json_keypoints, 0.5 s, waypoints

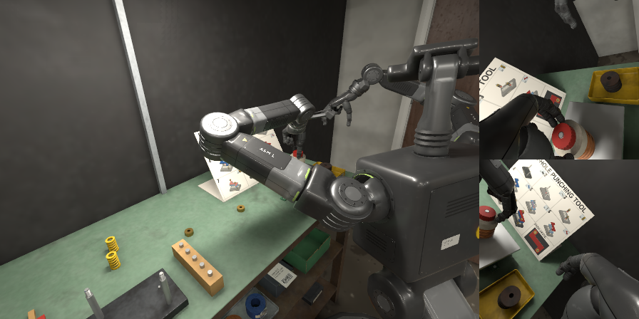R 521 -137 239, 0 0 -100, 71 70 0, 78, tips 15 0 125, 24 93 125, 6 94 126, -10 40 66, -22 39 60. L 443 97 175, -1 0 -100, -93 36 1, 46, tips 14 -17 124, 24 -78 125, 7 -78 125, -10 -41 61, -22 -40 56. Base. Camera -298 551 553, 87 -26 -42, -31 -95 -7
{"right": {"points": [520.5, -137.0, 358.8, 485.7, -171.3, 238.7, 555.6, -102.2, 238.9], "thumb": [14.9, -0.1, 124.6], "index": [24.0, 92.8, 125.3], "middle": [6.2, 93.6, 125.5], "ring": [-10.3, 40.0, 65.7], "little": [-21.7, 39.2, 59.5]}, "left": {"points": [444.3, 97.0, 294.9, 412.5, 109.1, 175.2, 474.4, 85.1, 174.7], "thumb": [14.2, -16.8, 123.9], "index": [23.7, -77.9, 125.2], "middle": [6.5, -78.4, 124.9], "ring": [-10.3, -41.2, 60.8], "little": [-21.8, -40.2, 56.1]}, "base": [0.0, 0.0, 0.000]}

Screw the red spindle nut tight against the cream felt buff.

{"right": {"points": [520.4, -138.3, 358.2, 485.6, -172.6, 238.0, 555.7, -103.3, 238.3], "thumb": [14.9, 0.0, 124.7], "index": [23.9, 92.9, 125.3], "middle": [6.1, 93.8, 125.5], "ring": [-10.3, 39.9, 65.7], "little": [-21.4, 39.2, 59.6]}, "left": {"points": [444.1, 95.0, 296.0, 419.9, 72.9, 175.9, 468.0, 118.1, 176.0], "thumb": [14.2, -17.2, 123.9], "index": [24.0, -77.4, 125.2], "middle": [6.5, -77.4, 125.1], "ring": [-10.4, -40.1, 66.0], "little": [-21.3, -39.5, 58.9]}, "base": [0.0, -0.1, 0.000]}
